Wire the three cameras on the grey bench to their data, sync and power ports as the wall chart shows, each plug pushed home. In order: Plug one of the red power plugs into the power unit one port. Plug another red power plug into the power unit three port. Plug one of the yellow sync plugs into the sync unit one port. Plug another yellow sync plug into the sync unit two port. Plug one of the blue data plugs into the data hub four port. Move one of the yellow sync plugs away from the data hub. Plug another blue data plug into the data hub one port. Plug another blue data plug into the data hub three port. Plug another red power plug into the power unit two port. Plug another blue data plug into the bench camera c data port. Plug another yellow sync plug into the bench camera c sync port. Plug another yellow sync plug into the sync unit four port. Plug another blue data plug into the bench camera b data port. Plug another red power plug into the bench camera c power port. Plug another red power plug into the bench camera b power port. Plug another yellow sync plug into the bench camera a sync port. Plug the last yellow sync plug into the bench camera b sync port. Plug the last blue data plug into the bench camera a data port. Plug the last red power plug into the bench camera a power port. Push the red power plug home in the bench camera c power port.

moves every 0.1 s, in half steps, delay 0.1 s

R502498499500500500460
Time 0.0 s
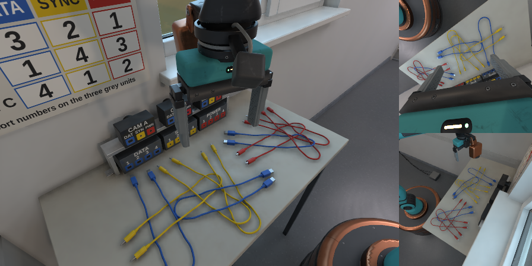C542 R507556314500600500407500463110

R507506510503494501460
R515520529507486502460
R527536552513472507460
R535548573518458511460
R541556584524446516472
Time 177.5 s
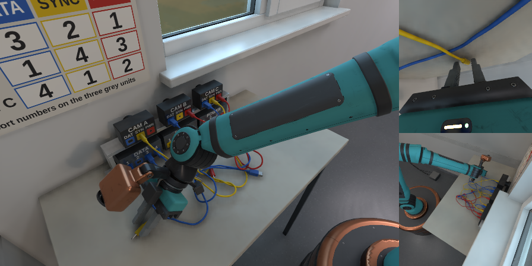C542 R461624306443570457560500420027

hold
hold
R502498499500500500473
hold
hold
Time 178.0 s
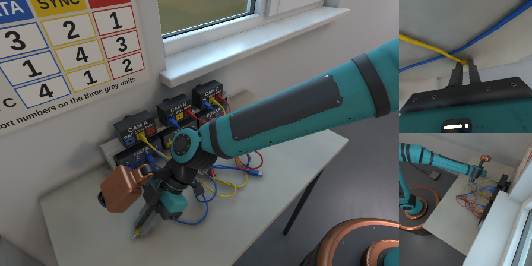C542 R461624306443569457560500420011

hold
R502494499
R504474505500502500500
R506446513500508500500
R510412526500524500500
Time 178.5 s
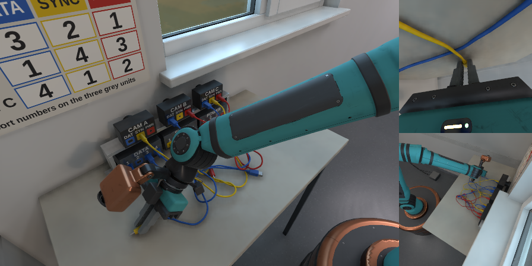C542 R462622306442570457559500420011

R516390539501540502500
R524388557501558502500
R531400574501568502500
R536424589501574502500
R539444597501576502500
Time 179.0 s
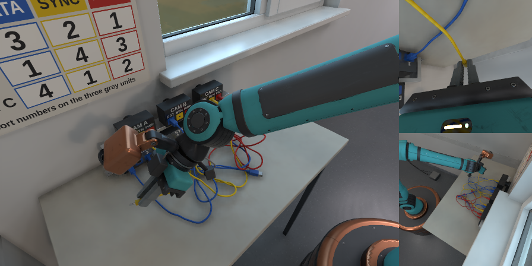C542 R466604317431570479529499404011

R535460594501572504500
R533468586503566503500
R531472578503560503500
R531476572503558501500
R530476570501556502500
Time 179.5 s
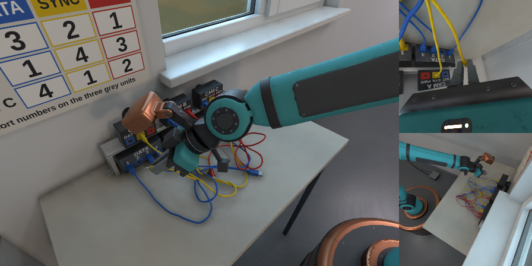C542 R472598333428569509487500401011

R531476572501556502500
R534478575503556501500
R538476582503560501500
R544472595503566501500
R551466610503572503500
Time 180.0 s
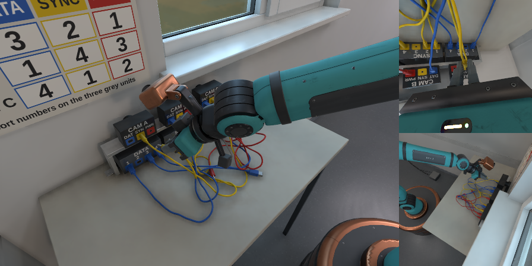C542 R478594348436569535452499413011

R557462623505570503500
R558462624504562501500
R551466610504542501500
R539474586
R525484555
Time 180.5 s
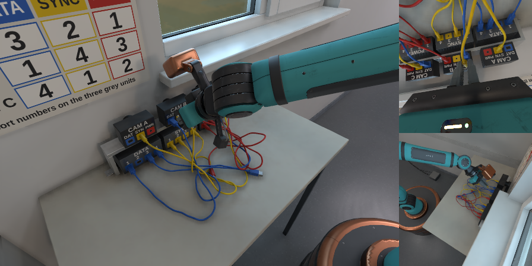C542 R487588369451567556424499435011

hold
hold
hold
hold
hold
R503516501497500499500
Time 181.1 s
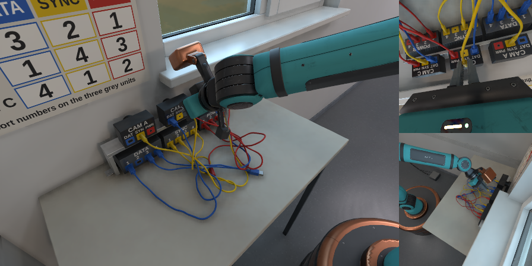C542 R489588373452567557423500436011

R501536504494500495500
R497554511494500494500
R495560516492500494500
R491548518494500495500
R493532517
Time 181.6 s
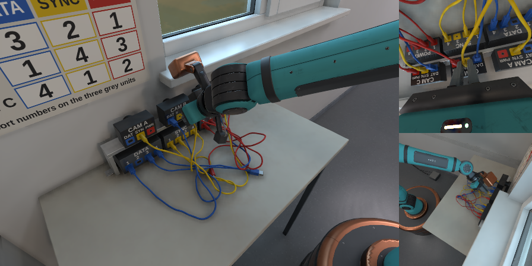C542 R488596375455571554423500436011

R495514512497500499500
hold
hold
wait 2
R500498500
R497498503
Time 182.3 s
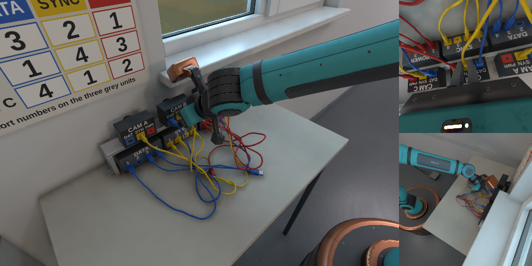C542 R487599376455572553423500436011

R493498511
R488496516
R482492524
R477490528
R482488524
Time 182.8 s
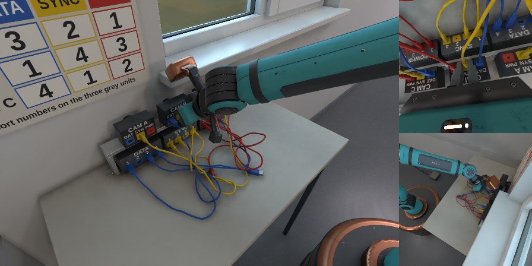C542 R485599378456572553423500436011

R488490516
R496494508
R501498502
R500498500
hold
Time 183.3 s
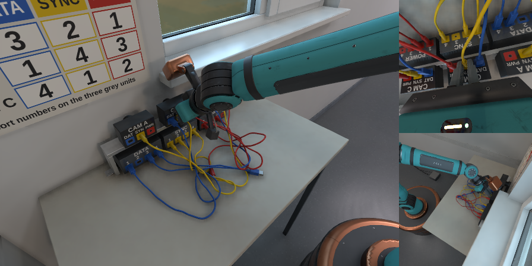C542 R484599379456573553423500436011

hold
hold
R501498502503500501515
R501498502503500501511
hold
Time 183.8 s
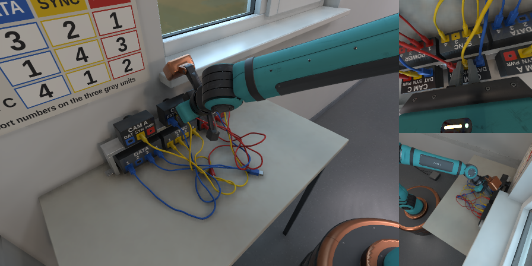C542 R484599380455572553423500436026

hold
R510486491
R523470478
R542460460499496498500
R566460444497488499500
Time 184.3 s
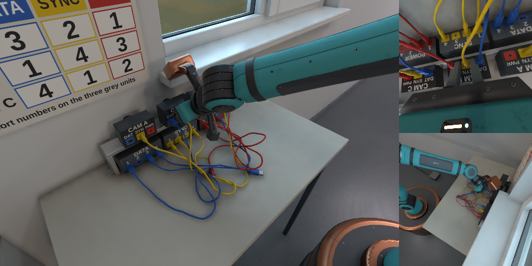C542 R485597378455571554423500436022

R588478433497478497500
R608504429494470495500
R620528427494462494500
R625544430493456492500
R625548432493452490500
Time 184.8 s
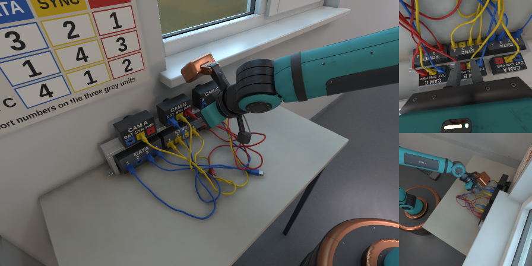C542 R503596366449574544435500424022

R628550433493450490500
R628550435493450490500
R630552434495450491500
R627554435495456491500
R619552438498462492500
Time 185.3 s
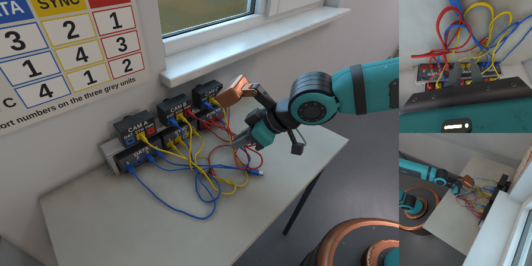C542 R527606354443579524462501407022

R594550446498472494500
R563546461499482496500
R533538477
R513524488
R505512494
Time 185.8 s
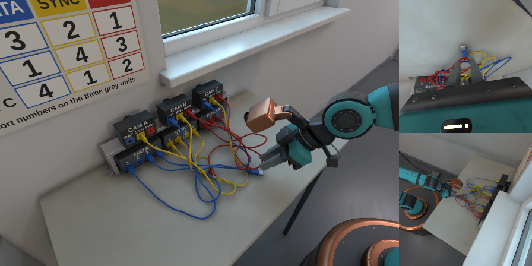C542 R541615345443581514477501403022

hold
hold
hold
R503510497
R504524499500498500500
R504536499
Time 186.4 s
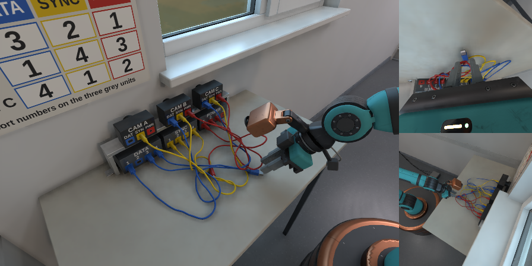C542 R541617345443581514477500403022

R498540501498498501500
R490536501
R482526503
R484516503
R490506501
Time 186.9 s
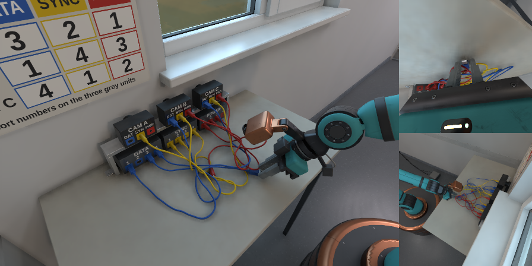C542 R540624346443581513478500402022

hold
hold
hold
hold
hold
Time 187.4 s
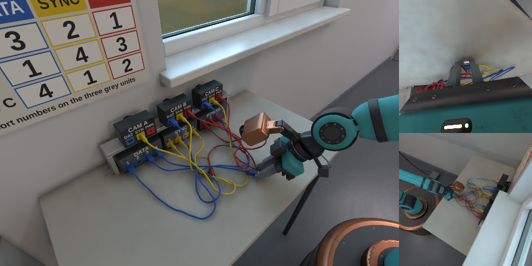C542 R539624346443581513478499402022

R501498496500500500478
R500498494
hold
hold
hold
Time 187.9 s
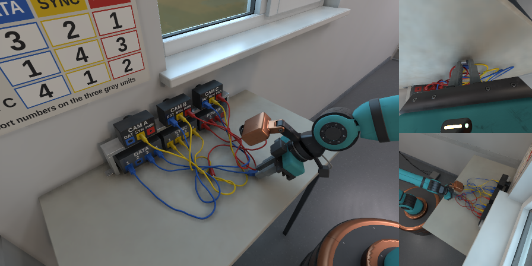C542 R539624345442581513478500402014

hold
hold
R516500491499496498500
R532498482499492498500
R537498463499482498500
R532500448499474498500
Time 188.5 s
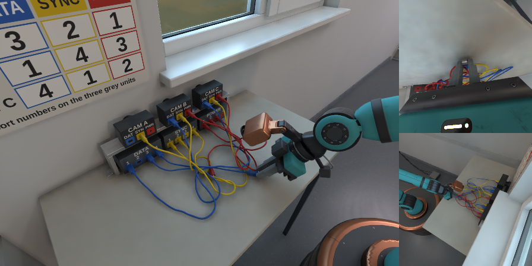C542 R541624344442581511480500402014

R521500441500470500500
R512500444500472500500
R508498458
hold
hold
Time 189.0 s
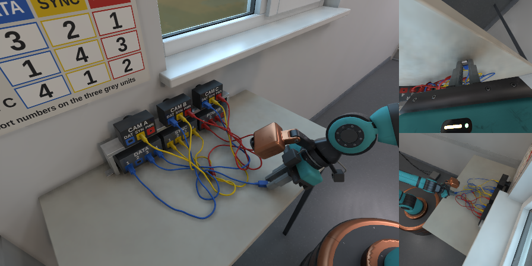C542 R544624335441581503496500400014

R501498496
hold
hold
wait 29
R502498499500500500515
R502498499500500500513
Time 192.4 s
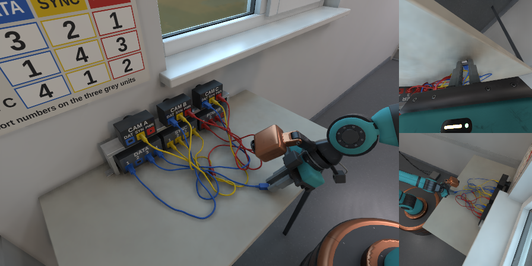C542 R544624334441581502497500400014

hold
hold
R499488498500502500500
R496470499500506500500
R494464500502518499500
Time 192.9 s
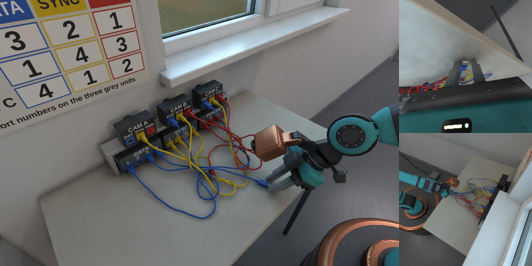C542 R544623334442581502496500400027

R496468499502532499500
R498480501501544502500
R498488501501550502500
R499492503501552502500
R499494503501552502500
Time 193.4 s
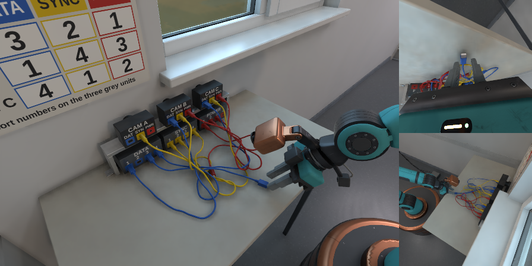C542 R544619334444581515474500403027

R499494503501554502500
R499492503501556504500
R499492503503558503500
R499492503503564503500
R501494504503572501500
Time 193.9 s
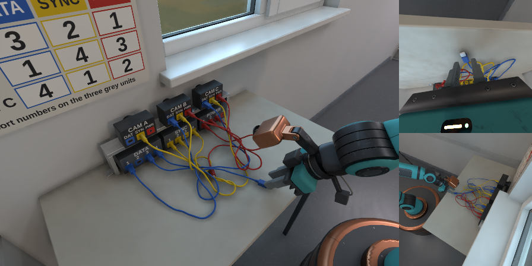C542 R543619335452581534442500419027

R501494504503578501500
R501494504503580501500
R503494501504580501500
R502494499504582501500
R502496499504582501500
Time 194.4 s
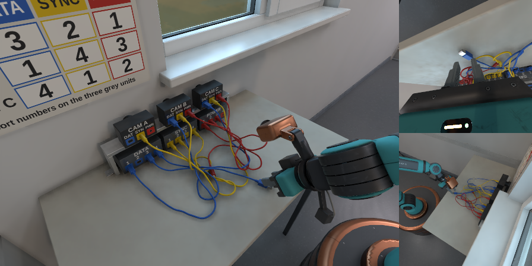C542 R543618336474580554410500456027

R502496499502582499500
R504496501502582499500
R504496499502582499500
R506496498502582499500
R506498498501582497500
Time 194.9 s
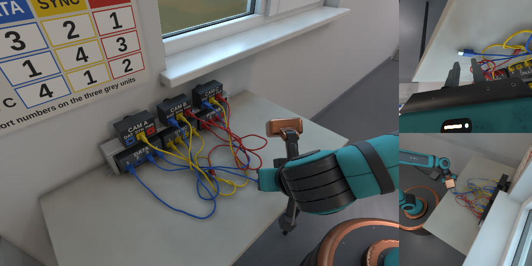C542 R543617336504579561400499508027

R506498498501582497500
R503498497501582497500
R501498497501582497500
R501498496499582498500
R501498496499582496500
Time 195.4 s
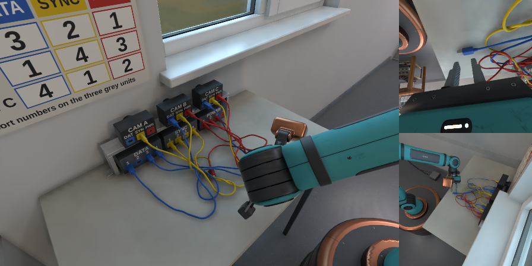C542 R544617336535578552418499557027

R501498496499582496500
R500496494499580496500
R498496494499580498500
R498496494499580498500
R496496495499576498500
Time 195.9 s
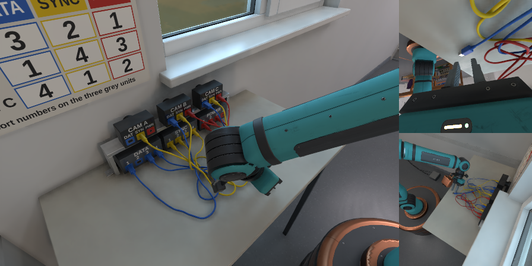C542 R543617335557578527458500591027

R487496498499564498500
R479496498499548498500
R479496500499530498500
hold
hold
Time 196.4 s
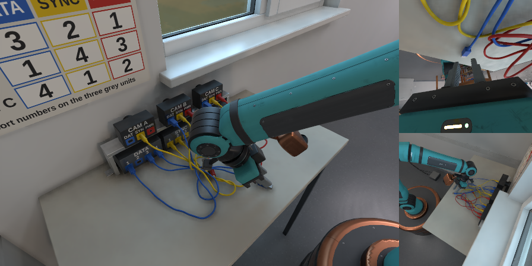C542 R540617335564577505493500600027

hold
hold
R508510506501510502505
R514524510499518503500
R516534512499524504500
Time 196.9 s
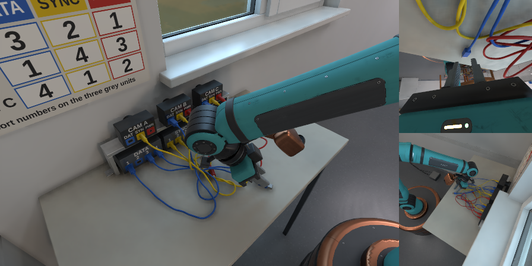C542 R540617335564577502497500600032

R513538508499524504500
R509530503
R506524498
R503512497500504500500
hold
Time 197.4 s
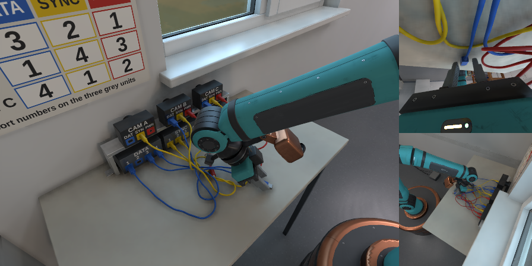C542 R542624336562578494508500600032

hold
R502498499
hold
hold
hold
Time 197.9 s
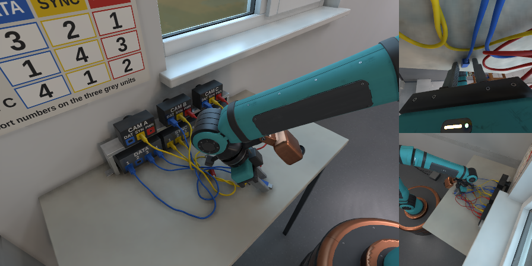C542 R542624336563578494509501600032

R502498499500500500468
hold
hold
hold
R496484499501498502500
R486460502501494502500
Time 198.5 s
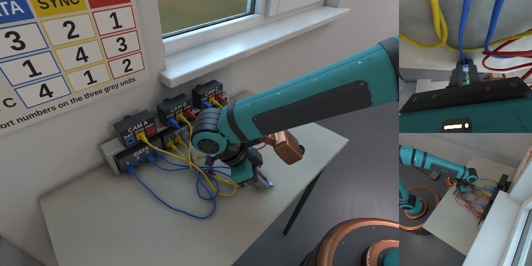C542 R542624336563578494509500600014

R470432505500480500500
R452410507499460498500
R436408509501440497500
R424416511501428497500
R418434511501422497500
